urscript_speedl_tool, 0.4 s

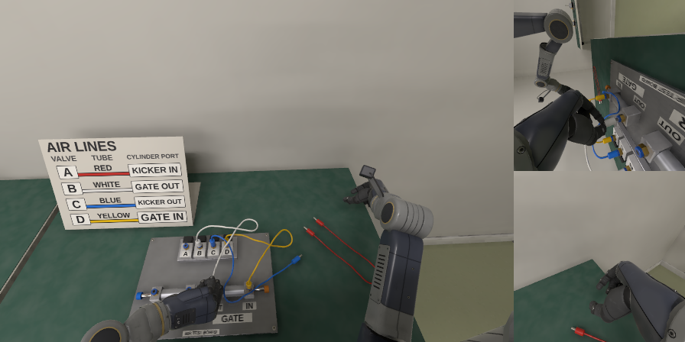R 276 543 405, -39 82 42, 73 0 68, 14, tips 15 26 124, 15 67 126, 6 44 74, -10 40 66, -21 39 59. L -110 600 175, 14 61 78, -99 1 17, 0, tips 14 -38 124, 16 -54 125, 7 -43 69, -10 -41 61, -21 -40 55. Base. Camera 696, 0 73 68, 100 0 0

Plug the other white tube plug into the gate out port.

speedl(in_tool([0.000, 0.000, -0.001, 0.00, 0.00, 0.00]), a=5) # right
rq_move(217) # right
set_thumb([0.000, 0.000, 0.000]) # right
set_index([0.000, 0.000, 0.000]) # right
set_middle([0.000, 0.000, 0.000]) # right
set_ring([0.000, 0.000, 0.000]) # right
set_little([0.000, 0.000, 0.000]) # right
speedl(in_tool([0.011, 0.001, 0.007, 0.00, 0.00, 0.01]), a=5) # left
rq_move(255) # left
set_thumb([0.000, 0.000, 0.000]) # left
set_index([0.000, 0.000, 0.000]) # left
set_middle([0.000, 0.000, -0.003]) # left
set_ring([0.000, 0.000, -0.003]) # left
set_little([-0.001, 0.000, -0.002]) # left
set_base([0.000, 0.000, 0.000])
